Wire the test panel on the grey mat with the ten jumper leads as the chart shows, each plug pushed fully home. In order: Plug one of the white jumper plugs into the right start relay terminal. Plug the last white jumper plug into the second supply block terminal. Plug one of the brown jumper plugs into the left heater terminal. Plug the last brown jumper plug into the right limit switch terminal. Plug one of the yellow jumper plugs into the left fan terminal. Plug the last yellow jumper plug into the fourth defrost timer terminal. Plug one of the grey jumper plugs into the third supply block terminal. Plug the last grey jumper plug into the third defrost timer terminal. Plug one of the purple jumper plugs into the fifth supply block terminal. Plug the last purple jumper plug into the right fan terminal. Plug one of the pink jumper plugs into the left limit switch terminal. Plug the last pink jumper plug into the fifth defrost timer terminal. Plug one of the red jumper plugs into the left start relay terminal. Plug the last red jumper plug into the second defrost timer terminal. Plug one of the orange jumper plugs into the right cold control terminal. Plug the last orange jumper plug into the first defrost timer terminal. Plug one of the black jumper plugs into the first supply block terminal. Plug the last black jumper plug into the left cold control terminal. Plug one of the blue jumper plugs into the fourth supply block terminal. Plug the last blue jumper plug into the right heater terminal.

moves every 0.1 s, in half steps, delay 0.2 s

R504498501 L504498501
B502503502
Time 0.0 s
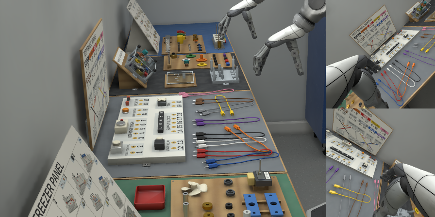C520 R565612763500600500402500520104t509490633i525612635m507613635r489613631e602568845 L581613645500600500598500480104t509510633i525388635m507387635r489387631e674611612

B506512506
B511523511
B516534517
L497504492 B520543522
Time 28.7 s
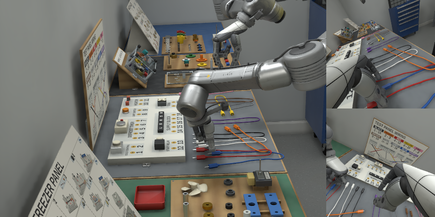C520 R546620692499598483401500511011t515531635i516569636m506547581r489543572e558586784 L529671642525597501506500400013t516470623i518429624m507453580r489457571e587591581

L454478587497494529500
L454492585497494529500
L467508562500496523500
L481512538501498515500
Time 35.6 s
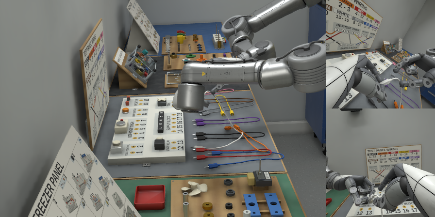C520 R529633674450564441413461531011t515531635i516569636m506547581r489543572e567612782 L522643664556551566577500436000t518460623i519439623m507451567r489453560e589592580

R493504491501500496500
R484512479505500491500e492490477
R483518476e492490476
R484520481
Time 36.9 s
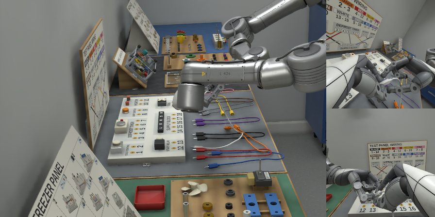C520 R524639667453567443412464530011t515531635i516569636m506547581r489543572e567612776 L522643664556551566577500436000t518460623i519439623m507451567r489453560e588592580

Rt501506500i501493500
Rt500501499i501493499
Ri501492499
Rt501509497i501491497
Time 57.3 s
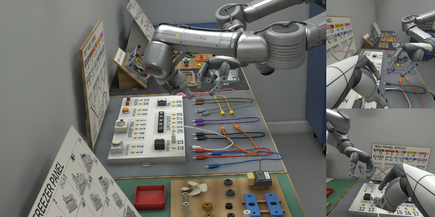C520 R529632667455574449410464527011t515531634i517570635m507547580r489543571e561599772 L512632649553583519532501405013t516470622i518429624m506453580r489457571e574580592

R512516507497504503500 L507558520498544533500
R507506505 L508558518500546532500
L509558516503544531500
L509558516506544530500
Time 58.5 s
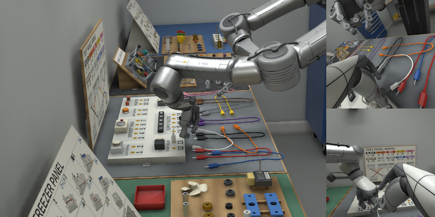C520 R534634670447566447415462538011t515531634i517570635m507547580r489543571e564607771 L513668657501600500450501413013t516470622i518429624m506453580r489457571e573597601

L510510495505500508500e513502483
L520522488511498517500t500497500i500504500
L520528488510498519500t500499500i500502499
L514528492508500514500t500495499i501505498m500500499r500500499
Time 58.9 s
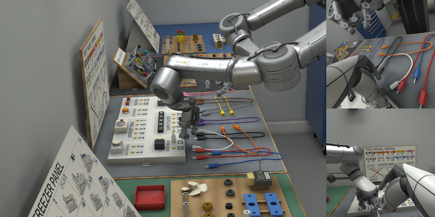C520 R534634670447566447415463538011t515531634i517570635m507547580r489543571e564607771 L513669656498600502450500414013t516470622i518429624m506453580r489457571e574597599

L508524497503500508500t500498500i500503500m500500501r500500501
L504518501501500503500t500499500i500501500m500500501r500500501
L503512508t500496499i500504499m500499499r500500498
L506510511t500501500i500500501m500499500r500500499
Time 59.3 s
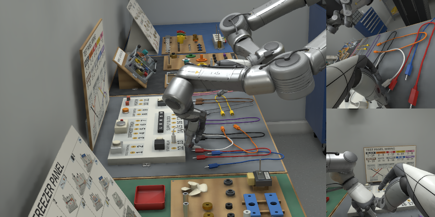C520 R534634670447566447415462538011t515531634i517570635m507547580r489543571e564607771 L515674654488599507450500413008t517467621i518432622m506453579r489457571e580601593

L510508512t500498500i501503500m500500499
L510506512t500496499i501505498m500500497r500499498
L509502510t500500501i500499500m500500501r500500501
L506502507i499497501
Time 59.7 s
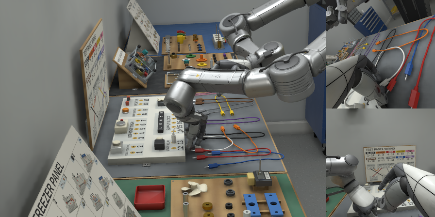C520 R534634670447566447415463538011t515531634i517570635m507547580r489543571e564608771 L516678656488599507450500413006t517465621i519434624m507453579r489457570e580603594

Lt499503502
hold
Li499498502
Li499498502
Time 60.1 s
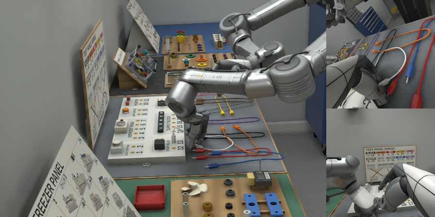C520 R534634670447566447415462538011t515531634i517570635m507547580r489543571e564607771 L517678657488599507450500413005t517465622i519434623m507453580r489457571e581603594

Lt500501500i500500501
Li500503501
Lt500499500i500504501
Lt500499500i500504501
Li500505500
Li501505500
Li501506500
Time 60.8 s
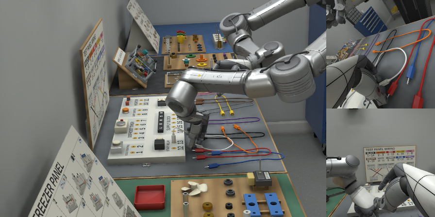C520 R534634670447566447415462538011t515531634i517570635m507547580r489543571e564607771 L517678658488599507450500413004t517465622i519437624m507453580r489457571e581603594

Lt500498499i500502499
Lt501494498i501505497m500500499r500500499
Li501505497m500500497r500500497
Lm500500496
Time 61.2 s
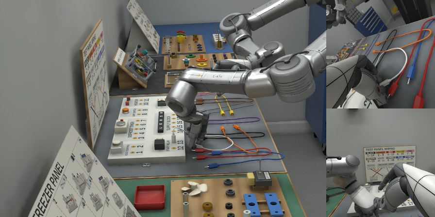C520 R534634670447566447415462538011t515531634i517570635m507547580r489543571e564607771 L517678658488599508450500413003t517465622i519439624m507453580r489457571e581603594

Lt500495499r500500497
Lt500495499m500500497r500499498
Lt500495499r500499498
hold
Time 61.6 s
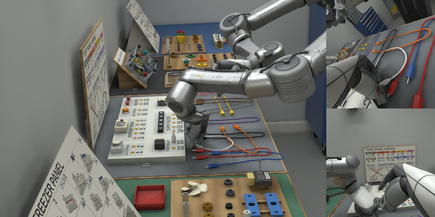C520 R534634670447566447415462538011t515531634i517570635m507547580r489543571e564607771 L517678657488599507450500413001t517463622i519439623m507453576r489457568e581603594

hold
R499504502 L502496501
R496508500 L502488501m500500501
R494510498 L502476501498498499500r500500501
R494512498 L502468501498494495500
L501468503492484486500t500495498i500506498
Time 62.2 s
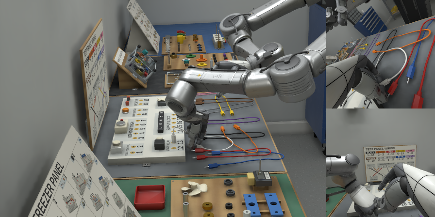C520 R534635670447566447415463538011t515531634i517570635m507547580r489543571e564608771 L517677657488599507450500413000t518462622i519440623m507453574r489456566e581603594

L498468506490472477500t500494498i501506497
L498468506488464470500t500493498i501507497r500500499
L499466504488462465500t501492497i502508496m500500499
L499464504490460464500e475478520
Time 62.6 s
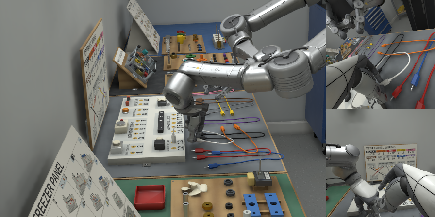C520 R533637669447566447415462538011t515531634i517570635m507547580r489543571e565609771 L517671657497600501461500408000t518462622i519440623m507453575r489456567e579599594

L499464502495460464500t501491497i502509496r500500499e481480516
L500466500497460463500t501490497i501510495m500499499e485488516
L500468500500460461500t501489496i501511494r500500499e488492515
L502468501502460462500t501488496i502512494m500500499r500499499
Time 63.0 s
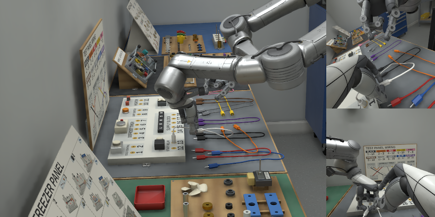C520 R532637669447566447415463538011t515531634i517570635m507547580r489543571e565609771 L517664657525597498490500400000t518462622i520440623m507453574r489456566e575595597

L504468501505460464500t501487495m500500499r500499499
L506468500510460463500t501486495i502513493r500499499
L509470499512460464500t501486495i501514492m500500498r500500499
L511472498514460465500t501485494i502515491r500500499
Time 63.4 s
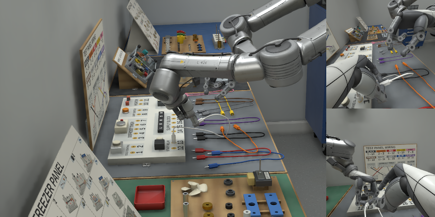C520 R532637669447566447415463538011t515531634i517570635m507547580r489543571e565609771 L518657658550586511521500402000t518462622i521441624m507453573r489455564e574593597

L513472501515460465500t501484494i503515491r500500499
L516476502519460469500t501484493i502516490r500500499e532510467
L519480505520462471500t501483493i500517490m500499499r500500499e535508464
L521488506520468476500t502483492i502518489
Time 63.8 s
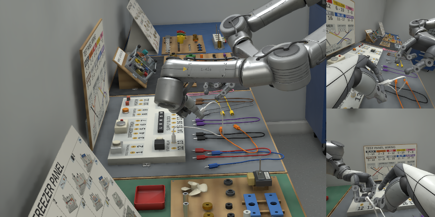C520 R533637669447566447415463538011t515531634i517570635m507547580r489543571e565609771 L520650658564568536549500413000t518461622i522441624m507453571r489455563e579595591

L519498507515474482500t502482492m500499499r500499499
L512500507510484491500t502481492i503519488m500500499r500499499
Lt502480491i504519488m500500499r500499499
Lt502480491i504520487m500500499r500500499
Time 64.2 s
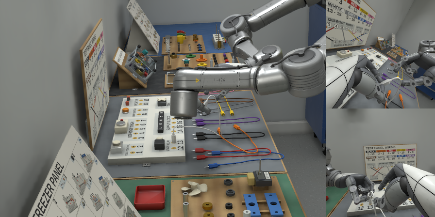C520 R533637669447566447415462538011t515531634i517570635m507547580r489543571e565609771 L524647660563550560569500428000t518462622i519441624m507452570r489454562e587597584

Lt502480491m500500499
Rt500500501 Lt502480491r500500499
Lt502480491
Lt502480491
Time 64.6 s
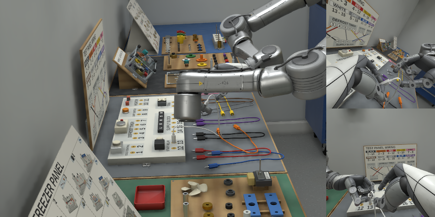C520 R532637669447566447415463538011t515531634i517570635m507547580r489543571e565609771 L524647661562548562571501429000t518461622i520441624m507452569r489454561e588597583

Rt500501500 Lt502480491
Lt502480491
Lt502480491
Rt500501499 Lt502480491
Lt502480491
Lt502480491
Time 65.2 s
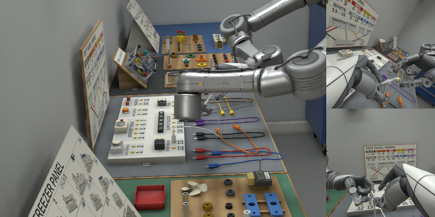C520 R533637669447566447415463538011t515531635i517570635m507547580r489543571e565609771 L524647661562548562571501429000t518461622i520441624m507452568r489454560e588597583

Lt502480491
Lt502480491
Lt502480491
Rt500499500 Lt502480491
Lt502480491
Lt502480491
R502498501500502500500 Lt502480491
R498496489516506493500e493486467 Lt502480491
R492494476531512486500e486472435 Lt502480491
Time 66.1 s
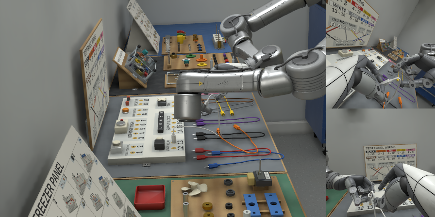C520 R533637669447566447415462538011t515531634i517570635m507547580r489543571e565609771 L524647661562548562571501429000t518461622i520441624m507452568r489454560e588597583

R489492468539516481500e489468417 Lt502480491
R490492466538516480500t500501500e494470414 Lt502480491
R490504477525510486500e501484441 Lt502480491
R489518489510504495500 Lt502480491
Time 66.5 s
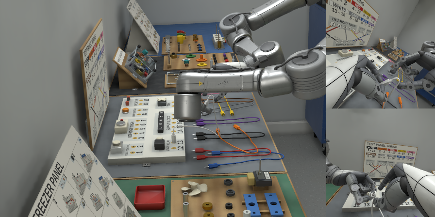C520 R531637665450579465415463537011t515531634i517570635m507547580r489543571e563604759 L524647661562548562571501429000t518461622i520441624m507452568r489454560e588597583

R489522500 Lt502480491
R491516501 Lt502480491
R496506499 Lt502480491
Lt502480491
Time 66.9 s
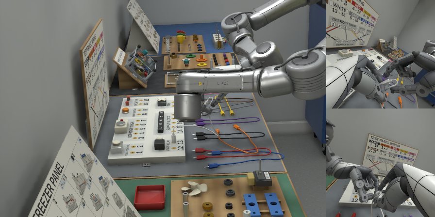C520 R528641662454586477414464537011t515531634i517570635m507547580r489543571e564603752 L524647661562548562571501429000t518461622i520441624m507452568r489454560e588597583

Lt502479491
Lt502479491
Lt502479491
Rt500501501 Lt502479491
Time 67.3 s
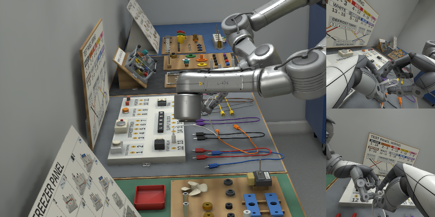C520 R527642661454585477414464537011t515531634i517570635m507547580r489543571e564604751 L524647660562548562571501429000t518461622i520441624m507452568r489454560e588597583

Lt502479491
Lt502479491
Lt502479491
Rt500500499 Lt502479491i504521487
